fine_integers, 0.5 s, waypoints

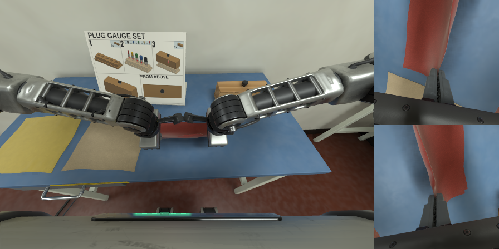R 352 -86 916, 30 0 -95, 95 2 30, 2. L 345 106 915, 30 0 -95, -95 -3 -30, 2. Base. Head 0 54. Camera 113 0 1316, 58 0 -81, 0 -100 0
35220,-8637,91559,20329,20761,3142,238,34517,10552,91501,-20908,20249,-3263,220,0,0,0,-23,9491

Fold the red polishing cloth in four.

31909,-8620,88801,19827,20248,3970,219,31274,10527,88851,-20347,19727,-4099,147,-1,3,0,-51,9476
